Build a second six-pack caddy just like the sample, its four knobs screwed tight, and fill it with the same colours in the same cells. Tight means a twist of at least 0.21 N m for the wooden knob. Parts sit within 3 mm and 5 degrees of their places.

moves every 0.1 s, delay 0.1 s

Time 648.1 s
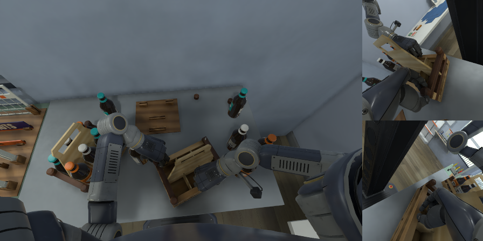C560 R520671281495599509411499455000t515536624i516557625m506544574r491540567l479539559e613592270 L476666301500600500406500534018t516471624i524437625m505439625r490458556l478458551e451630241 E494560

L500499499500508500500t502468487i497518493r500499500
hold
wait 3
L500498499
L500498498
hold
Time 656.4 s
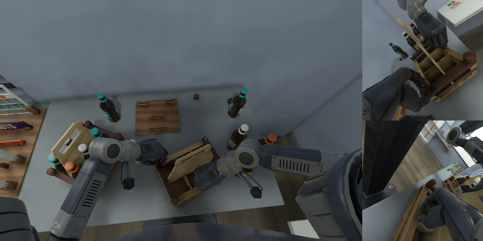C560 R521671281495599509411499455000t515537624i516558625m506544574r491540567l479539559e613591270 L476665301500600501407501463018t516471624i525437625m507438625r490457556l478459551e426626223 E494560

L500499499500506500500
Ri499503502 L500499499500506500500
L500499499500506500500
L500499499500507501500
L500499499500507501500
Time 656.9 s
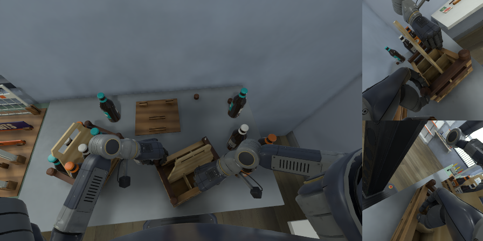C560 R520671281494599509411499455000t515536625i516556626m506544574r491540567l479539559e613591270 L476665301500600501404501474018t517471624i525437625m507438625r490457556l478459551e428627225 E494560

Ri499505501 L500499499500506500500
Ri499506500 L500499499499506500500
L500499499499507500500
L500499500500507500500t499468487m499513494
L500499499500506500500
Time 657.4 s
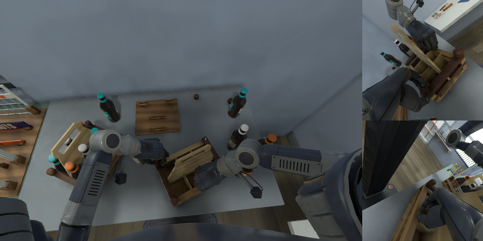C560 R521671281494599509411499455000t515537624i516558625m506544574r491540567l479539559e613591270 L476665301501600500401501484018t517471624i525437625m506438625r490457556l478459551e431628227 E494560

L500499499500506501500
L500499500500506501500
L500499500500505500500
L500499499500503500500
L500499499500502500500
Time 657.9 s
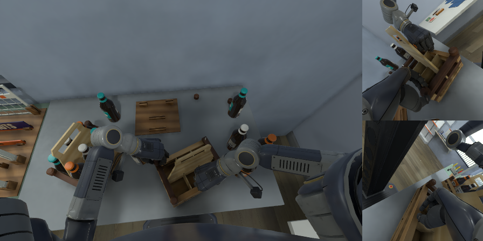C560 R521671281495599509411499455000t515537624i516558625m506544574r491540567l479539559e613591270 L476665301501600500400501493018t517471624i525437625m506439625r490457556l478459551e435629230 E494560

Rt501497501i499503501 L500499499500503500500
L500499499500503500500
L500499499500503501500t497468487i496519493
hold
Ri499502501 L500499500500502500500
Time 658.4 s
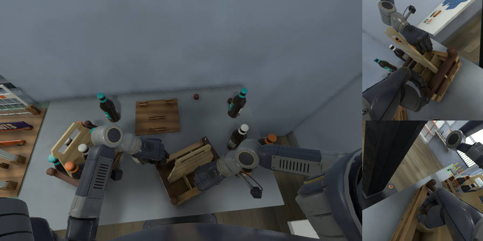C560 R521671281495599509411499455000t515537624i516558625m506544574r491540567l479539559e613591270 L476665301500600500400500497018t517471624i524437625m506439625r490457556l478459551e436629231 E494560

L500499500500503500500
Rt501497501 L500499499500503500500
Rt501497501 L500500499500503500500
L500500500500503500500
L500500500500504501500
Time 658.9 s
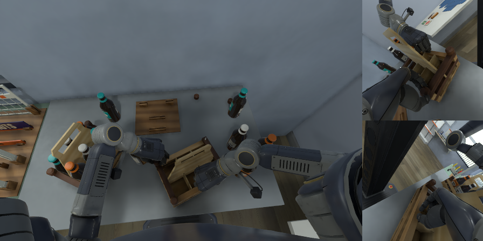C560 R521671281494599509411499455000t515536624i516557626m506544574r491540567l479539559e613591270 L476666301501600500400501501018t517471624i523436626m505439625r490457556l478459551e438630232 E494560

L500500500500505501500t496469487
L500500500500506500500
L500500500500507500500
L500500500500507500500
L500500499500506500500
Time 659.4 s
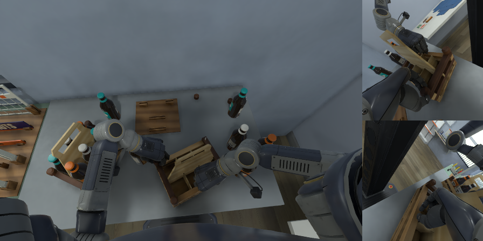C560 R520671281494599509411499455000t515536624i516557626m506544574r491540567l479539559e613591270 L476666301501600500401501510018t517470624i523436626m505439625r490457556l478459551e442630234 E494560

L500500500500506501500t495469487
L500500500500507501500
L500500499500507500500
L500500499500506500500
hold
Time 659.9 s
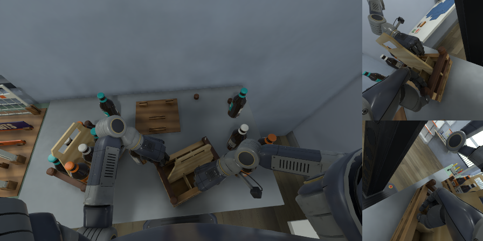C560 R520671281494599509411499455000t515536624i516557626m506544574r491540567l479539559e613591270 L476666301501600500402501521018t516470624i523436626m505439625r490457556l478459551e446630237 E494560

Lt494469487
hold
Ri500503501
L500499500500502500500
L500499500500504500500
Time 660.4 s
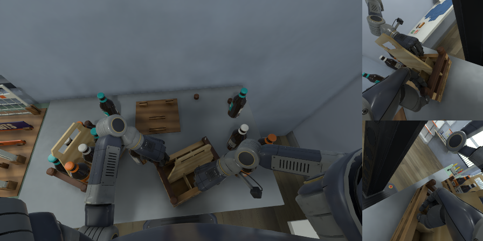C560 R520671281494599509411499455000t515536624i516557626m506544574r491540567l479539559e613591270 L476666301501600500403501523018t516470624i523437626m505439625r490457556l478459551e447630238 E494560

L500499500500505501500
L500499499500506501500
L500500499500506500500
L500500500500506500500
Rt501496501 L501499500500506501500t494469486
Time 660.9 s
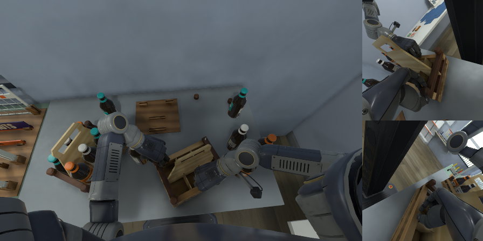C560 R520671281494599509411499455000t515536624i516557626m506544574r491540567l479539559e613591270 L476666301501600500405501532018t516470624i523436626m505439625r490457556l478459551e451630240 E494560

L501499500500506501500
L500499500500506500500
Ri499504501
hold
hold
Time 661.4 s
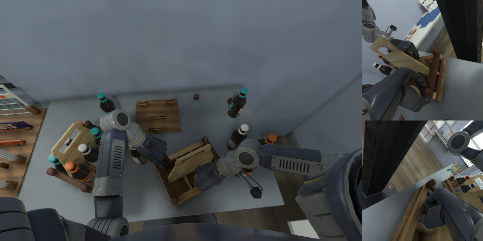C560 R520671281494599509411499455000t515536624i516557626m506544574r491540567l479539559e613591270 L476666301501600500407501537018t516470624i523436626m505439625r490457556l478459551e453630242 E494560

Lt493469486
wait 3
Lt495484495i499510497m500506497
Lt501500500i500501500m500501500
Lt500501500i500499500m500498500
Lt500502500i500497500m500497500
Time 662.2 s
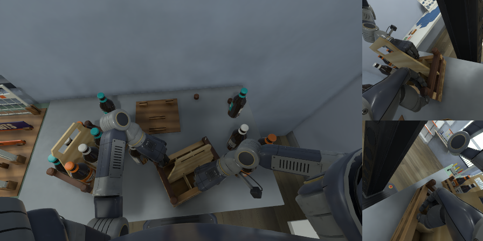C560 R520671281494599509411499455000t515536624i516557626m506544574r491540567l479539559e613591270 L476665301501600500407501537020t515472624i523436626m505438625r490457556l478459551e453630242 E494560

L500500499t499503500i500496500m500496500
Lt499506500i500492500m500492500r500501502l500501501
Lt499509500i500491500m501489500r500502506l501503503
Rt500497500 Lt500507500r500501504l501502505
Lt500503500i501497500r500503504
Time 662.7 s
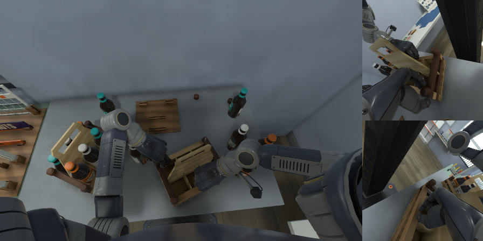C560 R520671281494599509411499455000t515536624i516557626m506544574r491540567l479539559e613591270 L476665301501600500408500538036t515479625i523427626m505429625r490458558l478460552e453630242 E494560

Lr500501505l500500502
Ri499505501 Ll500500502
Lr500499504
Ll500500502
L499499499l500500502
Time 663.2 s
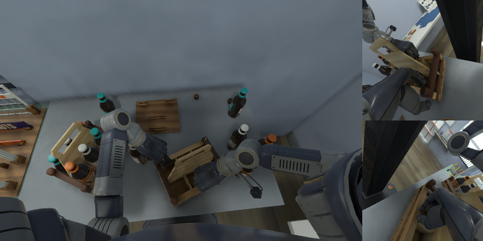C560 R520671281494599509411499455000t515536624i516557625m506544574r491540567l479539559e613592270 L476665301500600500408500538043t515482625i524424626m506424625r490460565l479461557e453630242 E494560

Rt500498501 L499499499500490500500
Rt500499501 L499499499501471501500l500500501
Ri499505501 L499500499501458501500
L499499499501455499500e434488461
Rt501498501 L500499499500454499500e443483464
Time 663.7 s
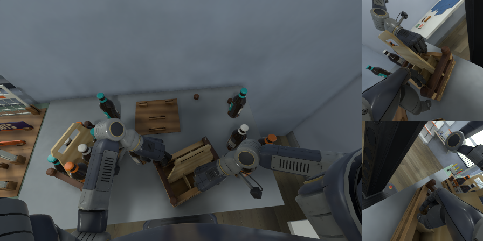C560 R520671281494599509411499455000t515537624i516558625m506544574r491540567l479539559e613591270 L475665301498600500400498494043t515482625i524424626m506424625r490460566l478461559e432628229 E494560

L501499499500453499500
L502499499501464498500
L502499500501483498500
hold
L500500500
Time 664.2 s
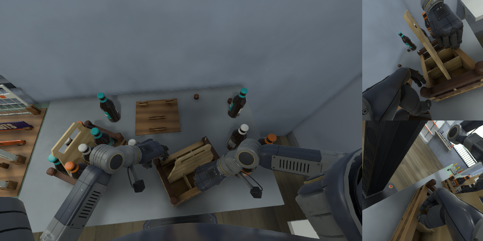C560 R521671282495599509411499455000t515537624i516558625m506544574r491540567l479539559e613591271 L476665301500600500420500440043t515482625i524424626m506424625r490460566l478461559e421623219 E494560

hold
R500496500i500503501
R501490500
R502484500i500499500
R504480501t499501500i500497500
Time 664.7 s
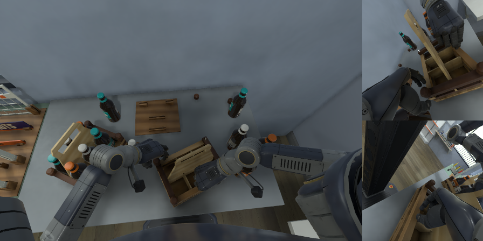C560 R521669281495599509411500455002t516535625i516561626m506544574r491540567l479539559e613590270 L476665301500600500420500439043t515482625i524424626m506424625r490460566l478461559e421623218 E494560

R505476502500502500500i500497499
R508474503499505500500
R512474504498507499500
R515474505497508499500
R517474506497509499500
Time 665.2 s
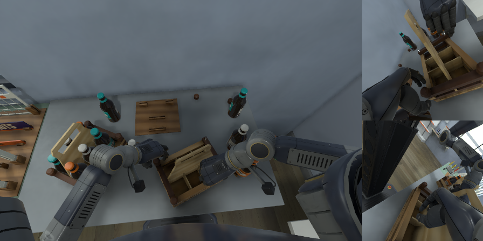C560 R525656283496600508408500461000t515536625i516557625m506544574r491540567l479539559e618582267 L476665301500600500420500439043t515482625i524424626m506424625r490460566l478461559e420623218 E494560

R518474506497510499500
R519474506497510499500
R519473507497511499500
R518474510497511499500
R517478515497511498500
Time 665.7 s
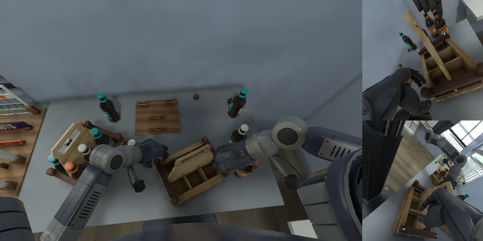C560 R536640288499600502402499481000t515536625i516557625m506544574r491540567l479539559e624567254 L476665301500600500420500439043t515482625i524424626m506424625r490460566l478461559e420623219 E494560

R514483522498512499500
R510489530499514501500
R507494536500515501500
R505497539501515501500e499502513
R503498541501515501500e499501518
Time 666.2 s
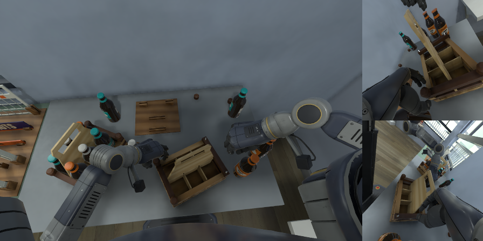C560 R542633301499600499400499504000t515536625i516557625m506544574r491540567l479539559e624566253 L476665301500600500420500439043t515482625i524424626m506424625r490460566l478461559e420623219 E494560

R502498542501515501500e498503520
R502498542501515501500e497504519
R503498540501514502500e497503517
R501501537501514502500
R496506534501513501500
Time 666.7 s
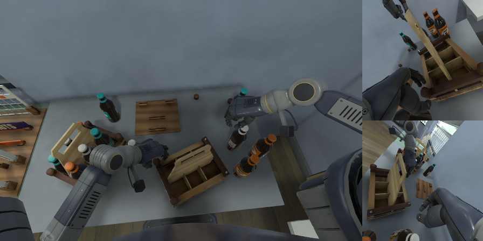C560 R544632324496600501405496531000t515536625i516557625m506544574r491540567l479539559e623567263 L476665301500600500420500439043t515482625i524424626m506424625r490460566l478461559e420623218 E494560

R490509532501512501500
R485512529501511501500e491504528
R482514526502510501500e489503529
R482515524502509500500
R482514523501509500500
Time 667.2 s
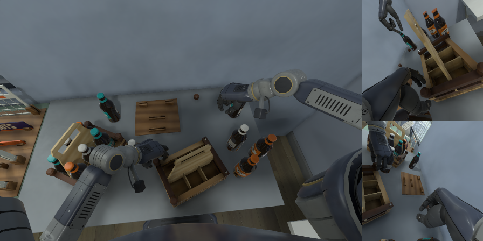C560 R539638342494600503415494551000t515536625i516557625m506544574r491540567l479539559e619570277 L476665301500600500420500439043t515482625i524424626m506424625r490460566l478461559e420623218 E494560

R483513523501509501500
R484513522502509501500
R484512520502508501500
R484512518501507501500e485510518
R486511517501507501500e485510516
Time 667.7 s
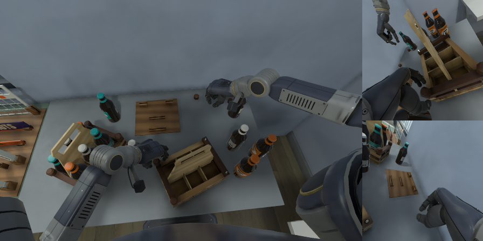C560 R529646356493600505425492566000t515536625i516557625m506544574r491540567l479539559e610576291 L476665301500600500420500439043t515482625i524424626m506424625r490460566l478461559e420622218 E494560

R487511517501507500500
R487511517501507500500
R490509513501506500500
R495504505
hold
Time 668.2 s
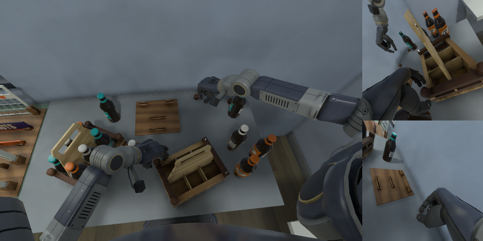C560 R523653365493600506433491574000t515536625i516557625m506544574r491540567l479539559e603582296 L476665301500600500420500439043t515482625i524424626m506424625r490460566l478461559e420622218 E494560

hold
hold
hold
hold
R500499500
hold
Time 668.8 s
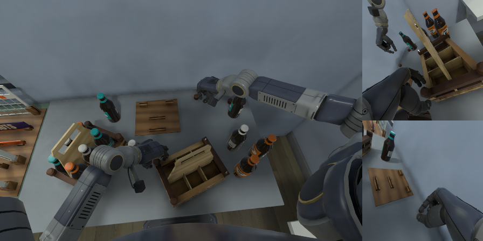C560 R523652365493600507433491574000t515536625i516557625m506544574r491540567l479539559e603582296 L476665301500600500420500439043t515482625i524424626m506424625r490460566l478461559e420622218 E494560

R500498499
hold
hold
hold
Rt500495501i500507502m500500504
Rt499481502i500518503m499501519
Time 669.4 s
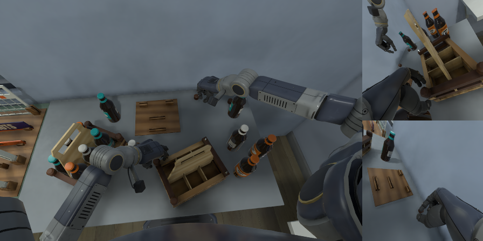C560 R523652365493600507433491574001t515535625i516559626m506544575r491540567l479539559e603582297 L476665301500600500420500439043t515482625i524424626m506424625r490460566l478461559e420622218 E494560

Rt500467501i505538501m497528543
Rt500459498m499552545
Rt501470496i506528496m501553528
Rt501483496i504515496m502537507
Ri503508498m502518500
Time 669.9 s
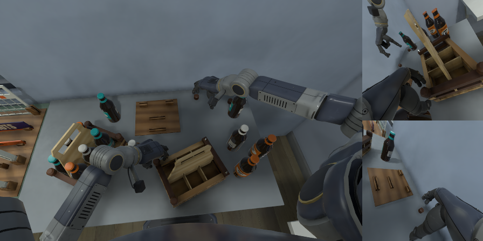C560 R523652365493600507433491574096t515490624i522603625m506598626r491540567l479539559e603582297 L476665301500600500420500439043t515482625i524424626m506424625r490460566l478461559e420622218 E494560

hold
hold
hold
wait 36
R499505504501501501500t499504501i500498500m500498499
R498510509t499516502i500490501m500490500
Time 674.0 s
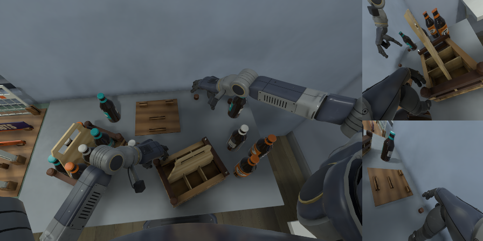C560 R523652365493600507433491574096t516488623i524606624m507607626r491540567l479539559e603582297 L476665301500600500420500439043t515482625i524424626m506424625r490460566l478461559e420622218 E494560

R498512513501501500500t500517502i500486501m500488500
R499513515501502500500t500514500i500487500m500488500
R499515516501503501500t500510500i500488500m500489500
R498515517t500512500i500488500m500488500e487505510
R498516518501502500500t500515500i500488500m500488500e485504512
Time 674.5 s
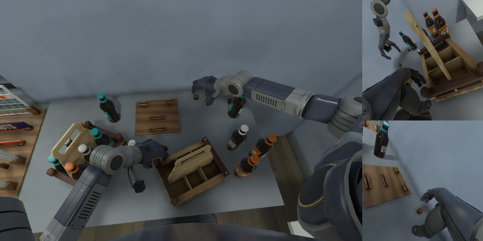C560 R522660374492599508437489576064t515509624i524586625m507589625r491540567l479539559e597586301 L476665301500600500420500439043t515482625i524424626m506424625r490460566l478461559e420623218 E494560

R499516519502503500500i500488500m500488500e484506510
R499516519502503501500t500503500i500495500m500488500
R499516519502502501500t500502500i500495500m500495500
R499516518501502501500t500498500i500499500
R499514518501502500500t500505499i500496499m500499499r500500499
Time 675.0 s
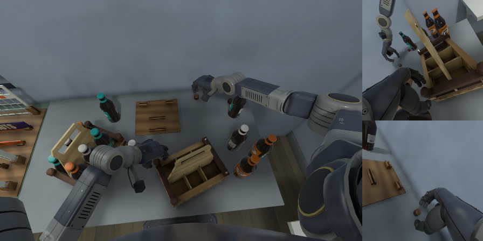C560 R522669385492599511440486579038t515520625i524573625m507574626r491540567l479539559e587591306 L476665301500600500420500439043t515482625i524424626m506424625r490460566l478461559e420622218 E494560

R498514516t500502500i500499500m500497500
R498514514t500506499i500497500m500496499
R498514512t500499500i500500501m500499500
R498512511t500499500
R499506506i500501500
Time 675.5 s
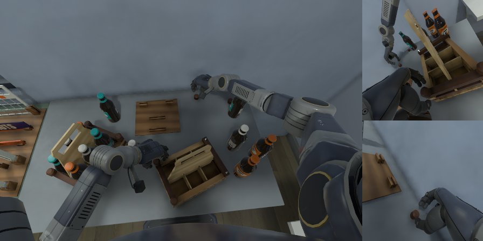C560 R521677393492599511441486579031t515524624i524570625m507571625r491540566l479539559e578596307 L476665301500600500420500439043t515482625i524424626m506424625r490460566l478461559e420622218 E494560

R500501501
hold
hold
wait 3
R500499498
hold
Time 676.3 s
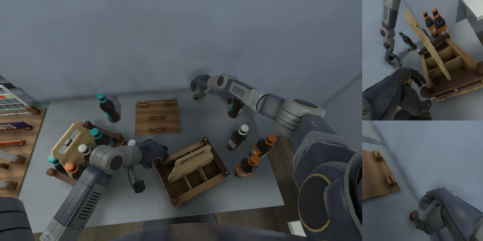C560 R521679395492599511441486579034t515523624i524571625m507571625r491540566l479539559e574598307 L476665301500600500420500439043t515482625i524424626m506424625r490460566l478461559e420622218 E494560

hold
hold
R500500500
R499502501
R499504501
R499504501
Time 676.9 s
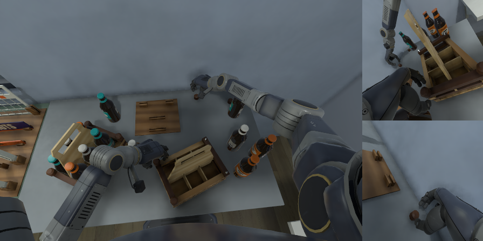C560 R521680395492599511441486579034t515523624i524571625m507571625r491540566l479539559e573599307 L476665301500600500420500439043t515482625i524424626m506424625r490460566l478461559e420622218 E494560

R499504501
R499505500
R499505499
R499504499
R499504500
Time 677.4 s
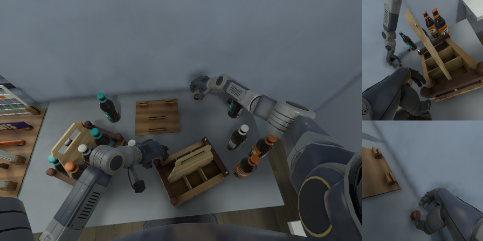C560 R520683396492599511441486579034t515523624i524571625m507571625r491540566l479539559e569601307 L476665301500600500420500439043t515482625i524424626m506424625r490460566l478461559e420622218 E494560

R499504500
R499504499
R500504498
R500505498
R499505498
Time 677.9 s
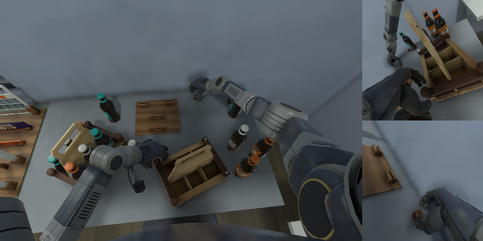C560 R520686396492599511441486579034t515523624i524571625m507571625r491540566l479539559e565603307 L476665301500600500420500439043t515482625i524424626m506424625r490460566l478461559e420622218 E494560

R500505499
R500504499
R499502498
hold
hold
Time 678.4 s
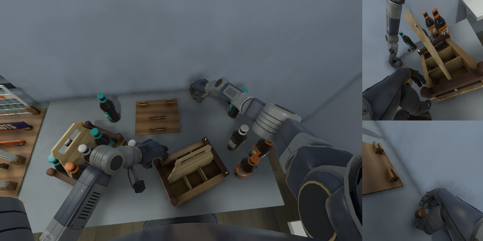C560 R520688396492599511441486579034t515523624i524571625m507571625r491540566l479539559e563603307 L476665301500600500420500439043t515482625i524424626m506424625r490460566l478461559e420622218 E494560

Rt500502500i500497500m500498500
Rt500504500i500495500m500496500
Rt500504500i500495500m500496500
Rt500504500i500495500m500496500
Rt500503500i500495500m500496500
Rt500504500i500495500m500496500
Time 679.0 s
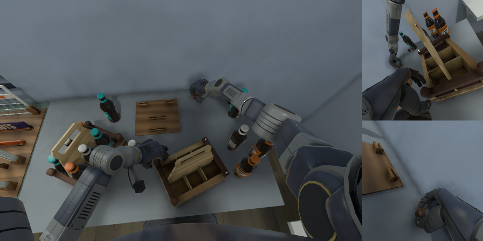C560 R520688396492599511441486579023t515527624i524564626m507566625r491540566l479539559e562603307 L476665301500600500420500439043t515482625i524424626m506424625r490460566l478461559e420622218 E494560

Rt500499500i500494500m500501500
Rt500502500i500499500m500499500
Rt500507499i499498499m500497499r499500499l500500499
Rt501508498r500500497l500500497
Rt501508498i499497499r500500497
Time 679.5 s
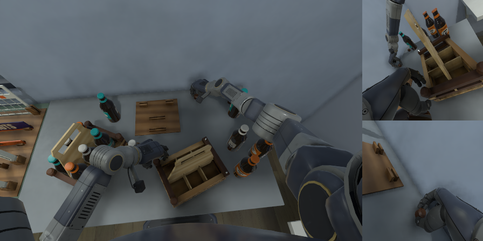C560 R520688396492599511441486579021t515528625i524562626m507566625r490540565l479539559e563603307 L476665301500600500420500439043t515482625i524424626m506424625r490460566l478461559e420622218 E494560

R500498499i500496499m499496499r500500497l501500497
R500490497r500500497l501501498
R500480495r500500497l501501498e526491501
R501477492500499501500r500500497l500500498e529487502
R501479490499498501500t500508498m500496498r500500497l500500498e525487501
